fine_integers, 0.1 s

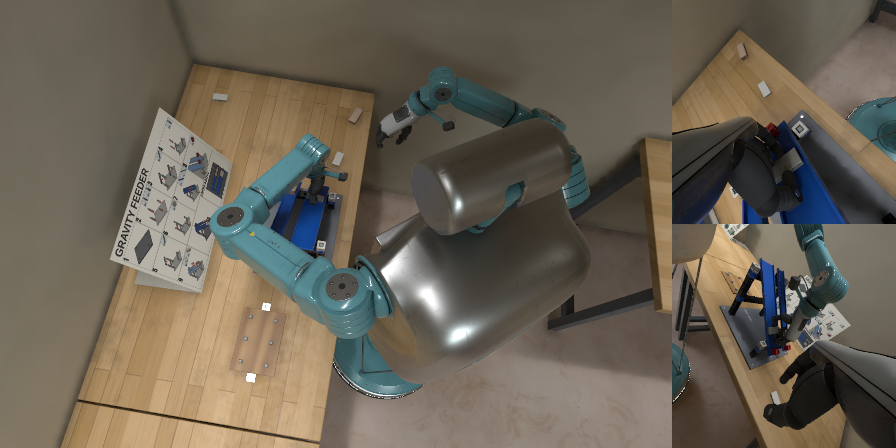R 410 -139 210, 0 0 -100, 25 97 0, 21, tips 15 22 125, 15 73 125, 6 43 74. L 399 105 112, -43 38 -82, -63 52 57, 11, tips 17 -28 106, 18 -64 108, 6 -44 70. Base. Camera -54 364 1282, 29 -22 -93, -50 -86 5
41050,-13928,21018,-3998,-31154,17,2143,1542,2153,12454,1498,7271,12521,644,4321,7370,39946,10519,11195,11845,-25243,-8058,1074,1724,-2823,10610,1757,-6434,10757,632,-4360,6977,0,0,0

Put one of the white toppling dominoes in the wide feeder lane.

41052,-13927,21017,-3998,-31154,17,2185,1552,2163,12456,1512,7319,12543,642,4331,7393,39823,10419,11196,11842,-25242,-8063,987,1719,-2886,10568,1762,-6241,10704,630,-4363,6940,-6,-13,2
